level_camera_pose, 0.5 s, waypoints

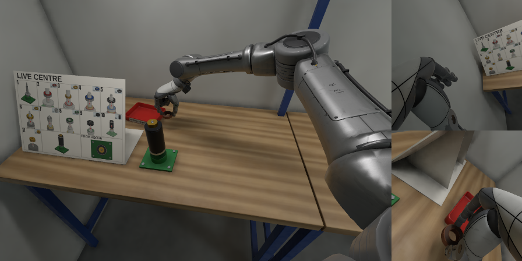R -118 472 640, 0 100 0, -98 0 18, 22, tips 14 24 134, 16 76 135, 7 49 68, -11 46 60. L -627 52 115, 0 100 0, 34 0 -94, 104, tips 9 10 133, 25 -112 135, 7 -113 135, -11 -113 131. Base. Head -20 41. Camera 555, 0 67 75, 100 0 0
R470618410500600500402500518022t500500500i500500500m500500500r500500500 L343513279500600500534500406104t500500500i500500500m500500500r500500500 B500500500 E500500

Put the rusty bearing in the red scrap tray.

R470618410500600500402500518007t502521495i503480495m500499500 L343514279500600500534500406104 B510505500
